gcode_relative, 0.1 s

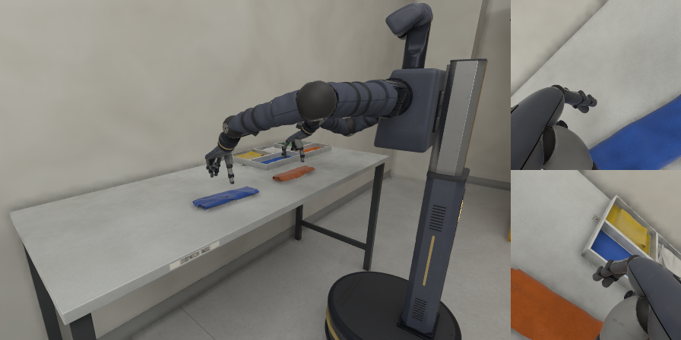R 484 73 886, 0 0 -100, 100 -7 0, 88, tips 15 -5 124, 24 98 126, 6 98 125, -10 40 66, -21 39 60. L 525 490 887, -2 0 -100, -98 18 2, 96, tips 15 12 123, 24 -106 124, 7 -106 125, -10 -40 66, -21 -39 59. Base. Camera -198 1178 1211, 61 -74 -29, -77 -64 0

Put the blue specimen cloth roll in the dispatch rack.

T1 G91 G1 X0.2 Y0.0 Z-3.3 A0.0 B0.0 C0.0 S87.6
T2 G91 G1 X0.1 Y0.0 Z-4.3
